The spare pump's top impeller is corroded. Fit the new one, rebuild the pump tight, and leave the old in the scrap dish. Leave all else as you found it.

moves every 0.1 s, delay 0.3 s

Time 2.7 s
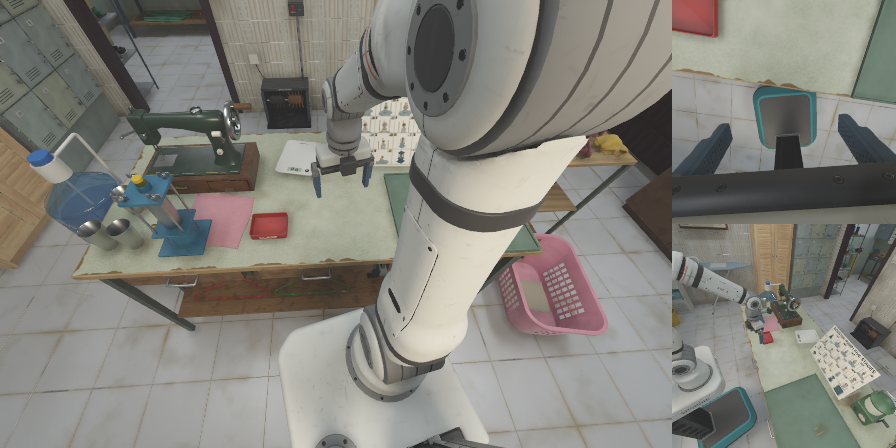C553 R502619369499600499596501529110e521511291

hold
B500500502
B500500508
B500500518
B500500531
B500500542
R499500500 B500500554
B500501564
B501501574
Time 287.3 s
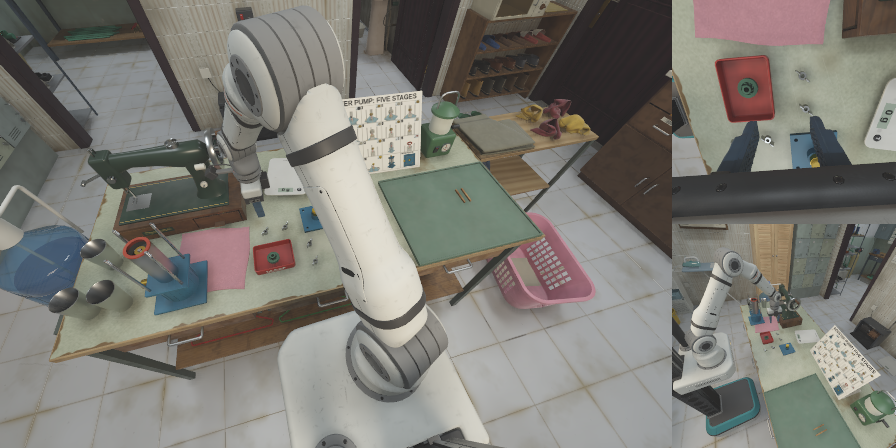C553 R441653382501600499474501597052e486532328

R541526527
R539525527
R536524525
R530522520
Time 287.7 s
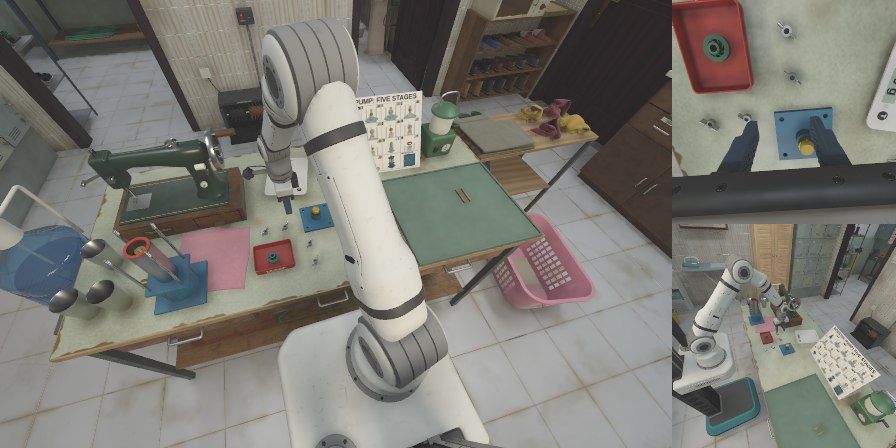C553 R459665393501600499474501597052e491537339

R522520515
R513518508
R506515503
R503509501
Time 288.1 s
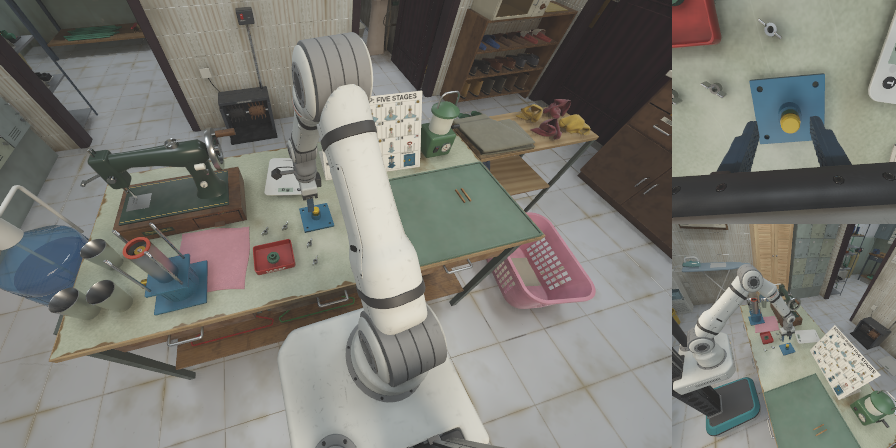C553 R474675404501600499474501597052e497544349

hold
R500500500
hold
R499501500
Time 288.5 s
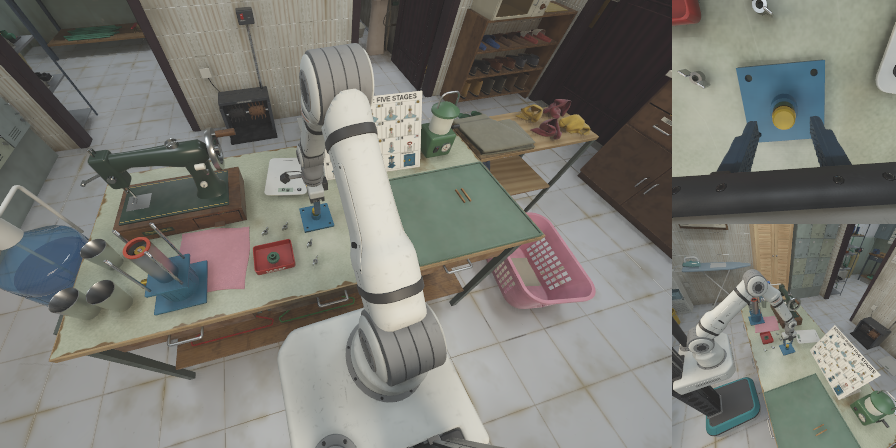C553 R478682406501600499474501597052e498548353

R499508500
R499515500
R499519500
R500518500
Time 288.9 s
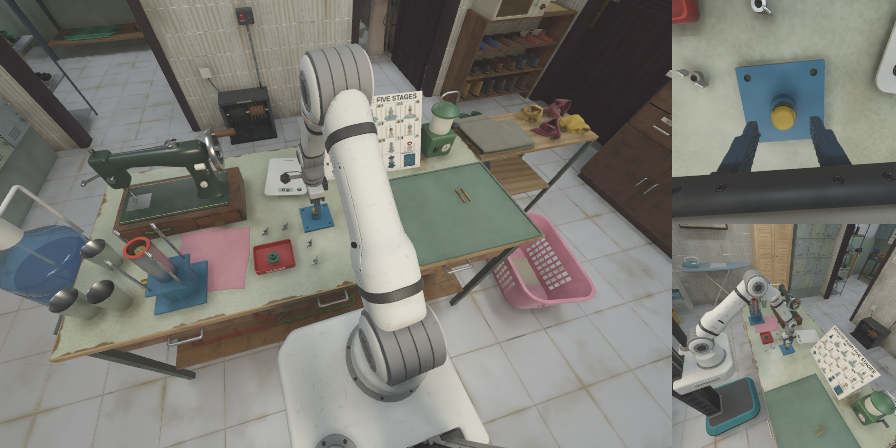C553 R478682406501600499474501597052e498548353

R500516499
R500513500
R499510500
R500507500
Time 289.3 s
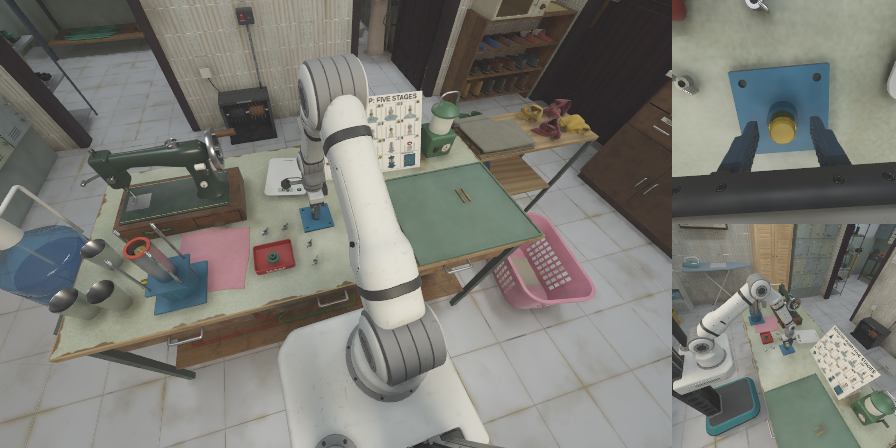C553 R477689406501600499474501597052e496553357

R500506499
R500505500
R500502500
hold
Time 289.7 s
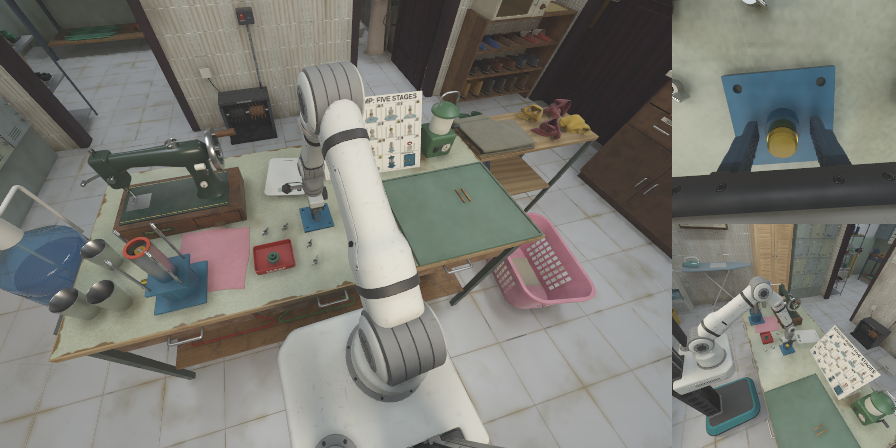C553 R477694406501600499474501597052e495557359

R500499500500500500460
R500500500500500500460
R500500500500500500460
R500500500500500500460
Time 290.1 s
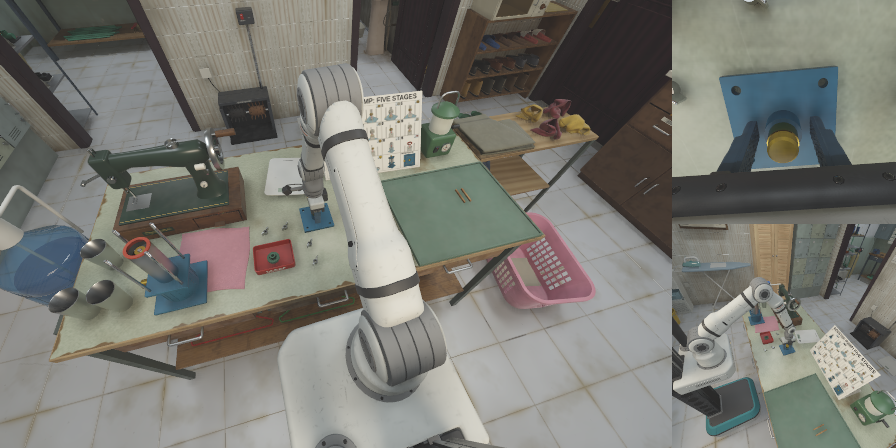C553 R477695406501600499474501597052e495557359

R500499500500500500460
hold
R500498500
R500492500
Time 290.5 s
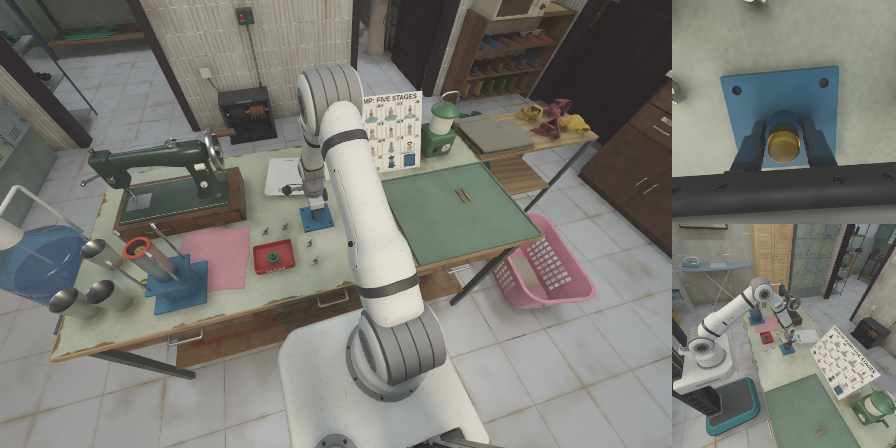C553 R477695406501600499474501597036e495557359

R500485500
R500478501
R500475500
R500482500
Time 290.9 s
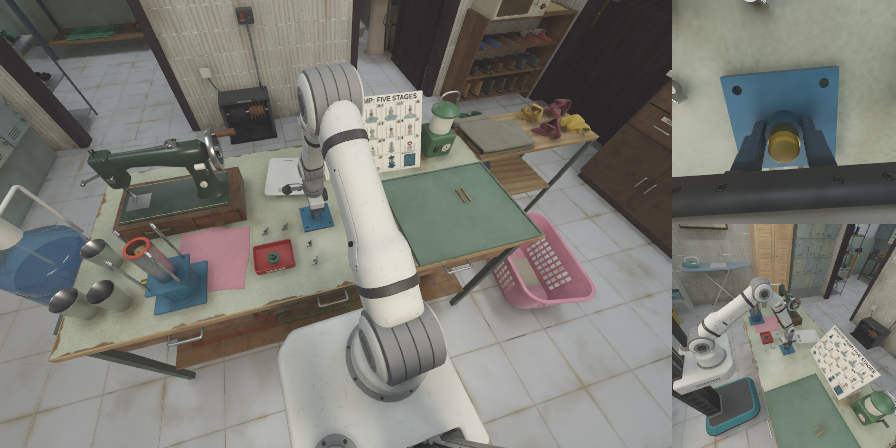C553 R477694406501600499474501597036e495557358

R500491499
hold
hold
R495491495
